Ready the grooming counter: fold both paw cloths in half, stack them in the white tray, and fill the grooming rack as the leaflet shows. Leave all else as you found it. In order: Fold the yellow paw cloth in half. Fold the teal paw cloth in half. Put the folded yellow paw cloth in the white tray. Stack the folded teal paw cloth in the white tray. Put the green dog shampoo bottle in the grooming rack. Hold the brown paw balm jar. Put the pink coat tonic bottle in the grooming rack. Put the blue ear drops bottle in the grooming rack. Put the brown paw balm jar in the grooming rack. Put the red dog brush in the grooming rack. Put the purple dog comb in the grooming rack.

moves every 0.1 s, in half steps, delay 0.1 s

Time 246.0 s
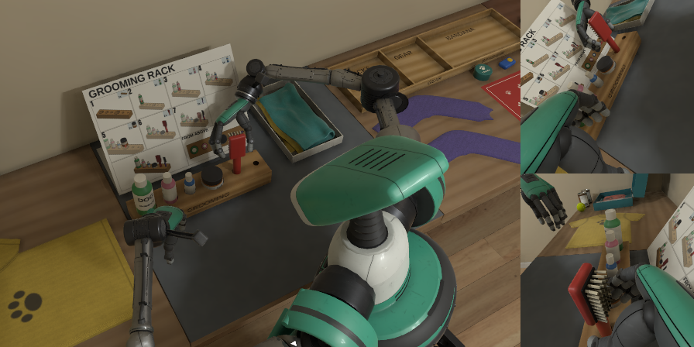C551 R496787509521570432405498469066t514507624i521587625m504587625r488587622l473588609e587748525 L463779430500600500485500401075t515498624i521408626m504408626r487408622l472406607e470738323

R498440508r500506500l500504499
R499442509l500504499e496480500
R498444511t500498500r500502500l500503499
R499442513
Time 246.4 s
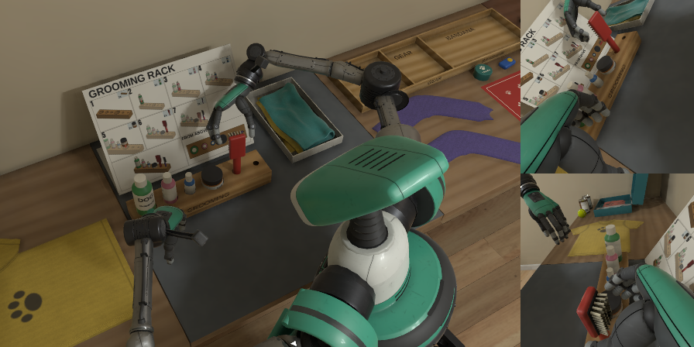C551 R495775511521570432405498469075t515502624i521592625m504592625r488593622l472593608e586744525 L463779430500600500485500401075t515498624i521408626m504408626r487408622l472406607e470738324

R503444514l500501500
R516448517
R526454518
R539466521
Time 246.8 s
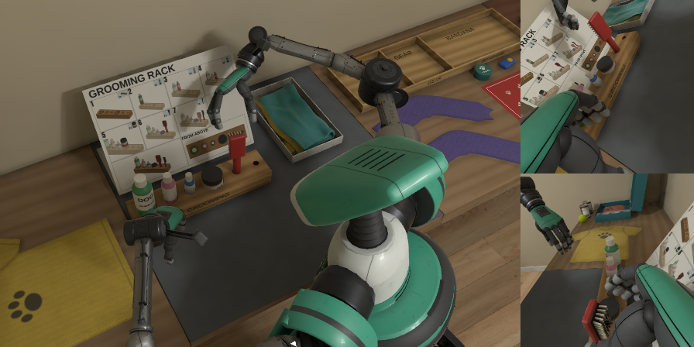C551 R497766513521570432405498469076t515501624i521592625m504592625r488593622l473594607e585742525 L463779430500600500485500401075t515498624i521408626m504408626r487408622l472406607e470738324

R546474521
R547484519
R540488515
R529494511
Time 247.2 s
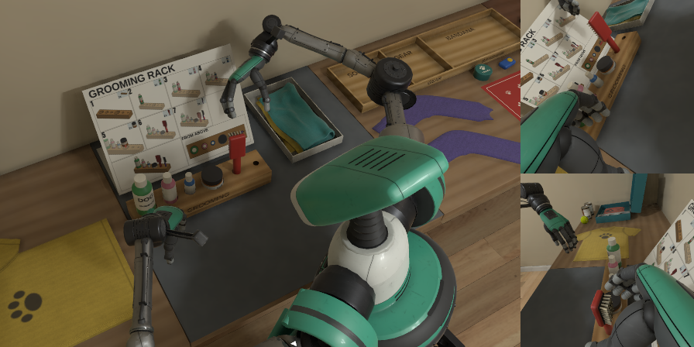C551 R506761518521570431405498469076t515501624i521592625m504592625r488593622l472594607e592742525 L463779430500600500485500401075t515498624i521408626m504408626r487408622l472406607e470738323

R519496507
hold
hold
R500500500
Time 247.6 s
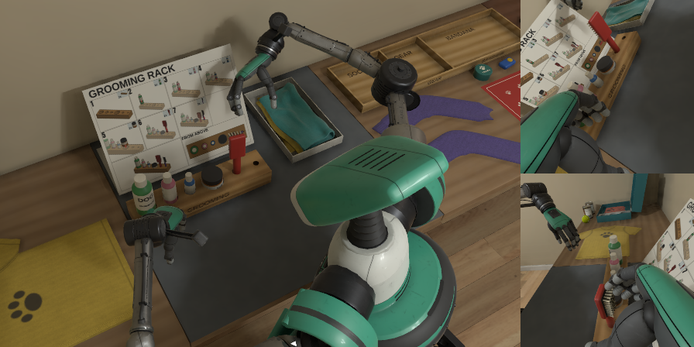C551 R509760519521570431405498469076t515501624i521592625m504592625r488593622l472594607e594742525 L463779430500600500485500401075t515498624i521408626m504408626r487408622l472406607e470738323

hold
Ri500501500
Rt500498500i499503500m500493499r500498500
Rt500494500i498507500m500477491r500479496l501490503
Rt500489500i496511499m501458471r501459480l504464499
Rt500489499i495510498m502460457r502452457l507446478
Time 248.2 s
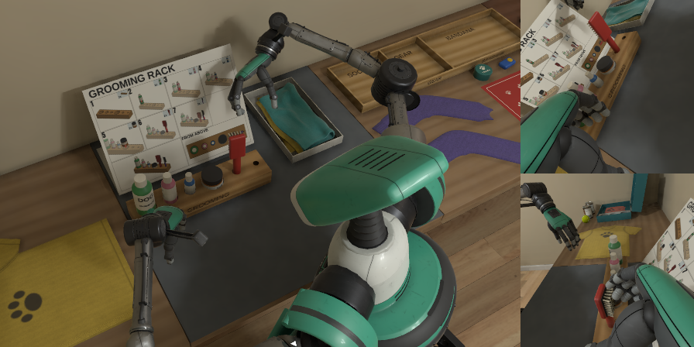C551 R509760519521570431405498469073t515495624i519599625m505567615r488571617l474581611e594742525 L463779430500600500485500401075t515498624i521408626m504408626r487408622l472406607e470738323

Rt500492499m501476464r502468453l505456454
Ri498503499m500492478l502480456
Rm501499491r501498488l499500475
Rm501500495l500502491
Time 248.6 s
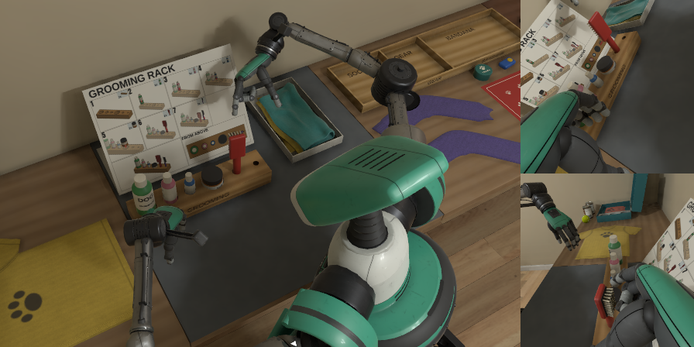C551 R509760519521570431405498469072t515488623i515606623m505544577r490540570l478538564e594742525 L463779430500600500485500401075t515498624i521408626m504408626r487408622l472406607e470738324

Rr500501496l501501496
hold
Rr500500498
Rr500500499
Rr500500499
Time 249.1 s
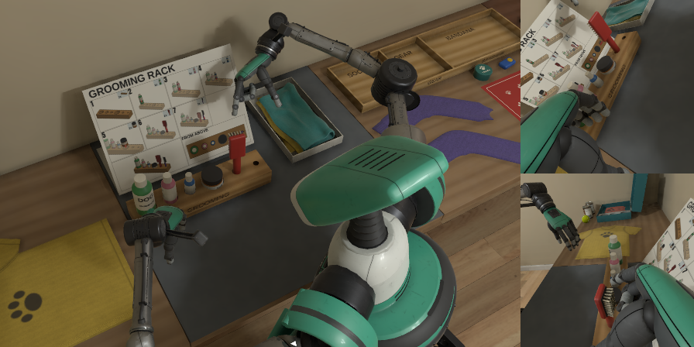C551 R509760519521570431405498469072t515488623i515606624m506544574r490540566l479539560e594742525 L463779430500600500485500401075t515498624i521408626m504408626r487408622l472406607e470738324

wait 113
B498501495
B493502483
B487504467
B480507452
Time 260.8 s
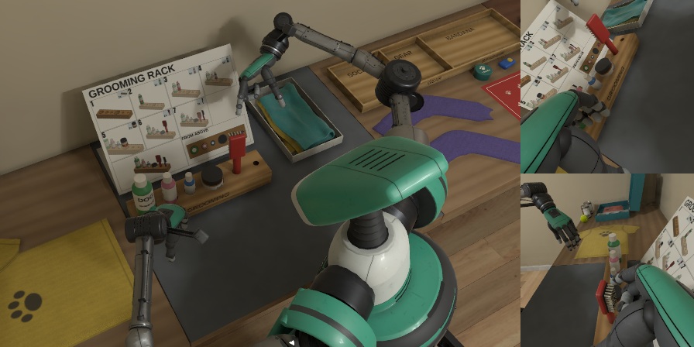C551 R513761520519570431404499472072t515488623i515606624m506544574r490540566l479539560e597742524 L465780432500600500482500402075t515498624i521408626m504408626r487408622l472406607e469738325

B475509439
B472510431
B471511427
B471511427
